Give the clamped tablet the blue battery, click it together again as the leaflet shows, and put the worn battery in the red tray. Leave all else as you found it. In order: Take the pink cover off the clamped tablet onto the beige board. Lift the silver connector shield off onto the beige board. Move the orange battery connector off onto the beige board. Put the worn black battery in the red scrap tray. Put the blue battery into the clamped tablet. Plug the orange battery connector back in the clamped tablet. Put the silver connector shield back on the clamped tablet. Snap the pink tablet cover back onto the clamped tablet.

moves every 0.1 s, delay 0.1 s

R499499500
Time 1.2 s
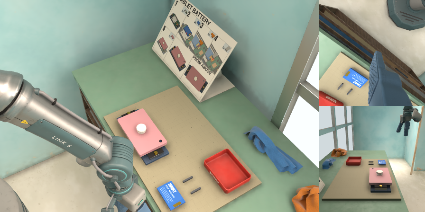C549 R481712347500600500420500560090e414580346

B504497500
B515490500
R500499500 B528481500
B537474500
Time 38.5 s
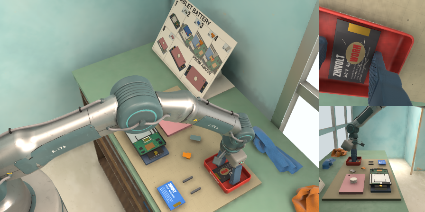C549 R559760414493599512450487586064e488640382

R482474490500487500504
R478479487500483500500
R477486486500481501500
R476492486500481501500
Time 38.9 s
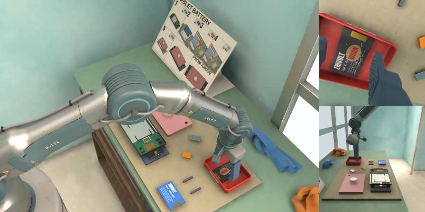C549 R552751409492599510434487574068e484629379

R475495486500481501500
R475497485500481500500
R476498485499481500500
R475498486499481501500
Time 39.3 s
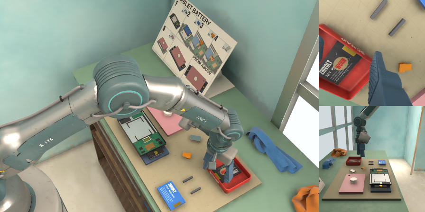C549 R542750403489599508416487552068e480621377

R475498486500481501500
R476498485500481500500
R476499485500481500500
R476499486499481500500
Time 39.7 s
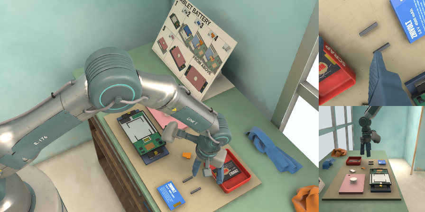C549 R532750397487599504404487526068e477615376

R476499486499481501500
R476498486499481501500
R476499485500481500500
R476499485500481500500
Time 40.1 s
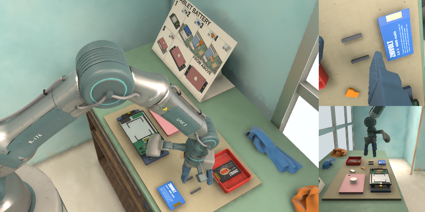C549 R523750391486599500401486498068e474610375

R476499485499482500500
R476500485499482500500
R476502485500481501500
R478504486500482501500
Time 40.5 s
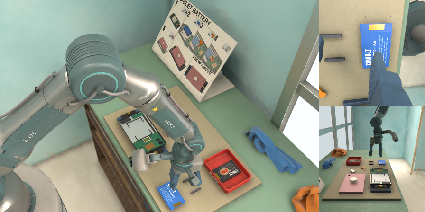C549 R513750385488599496405487471068e471606373

R480506487499484500500
R485509491499488500500
R491510495500493500500
R495507498
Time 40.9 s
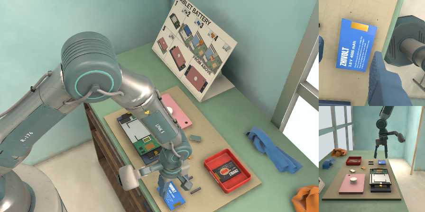C549 R506754380488599493414487452068e471606373

hold
hold
hold
R500504499
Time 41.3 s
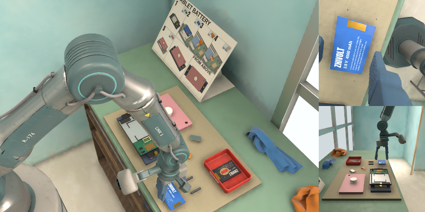C549 R505755380488599494414487451068e471606373

R500511499500499500500
R500514499
R499511500
R500505501
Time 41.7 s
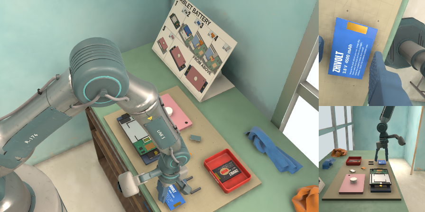C549 R506760380488599493414486450068e474610373

R501501502
hold
hold
R499498500
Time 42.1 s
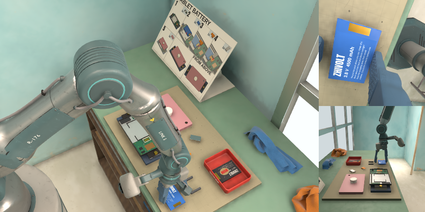C549 R506761380488599493414486450068e475611374

R499498500500500500480
hold
hold
hold
hold
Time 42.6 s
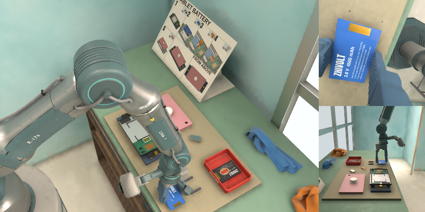C549 R506761381488599493414486450056e475611374

hold
R499499500500500500490
hold
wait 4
R498492501
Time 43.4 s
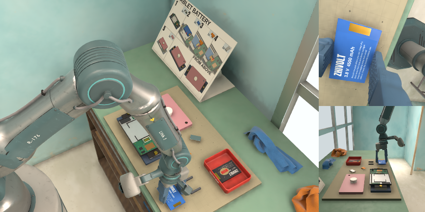C549 R506761381488599493414486450056e475611374

R497484504
R492478514
R487477526
R482481537
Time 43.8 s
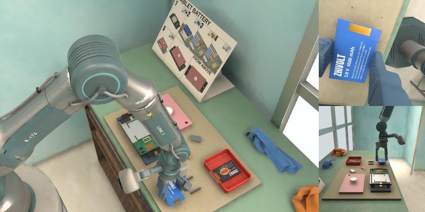C549 R505755385488599493414486450056e469605377

R480487543500500500500
R479492546
R478494546
R478496547
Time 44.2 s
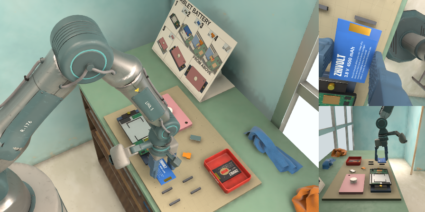C549 R497750403488599492414486450056e462603388

R479497547
R479498547
R478499547
R478500548
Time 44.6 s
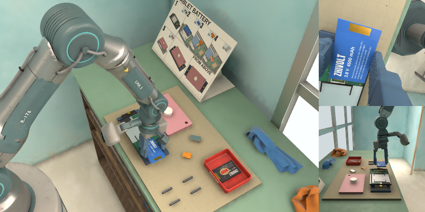C549 R488749423488599492414486450056e455604400

R479501547
R480501544
R482503539
R487504528
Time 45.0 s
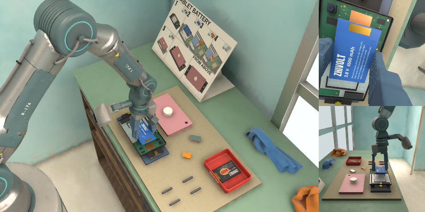C549 R480750442488599492414486450056e450608410

R493505516
R497503506
hold
hold
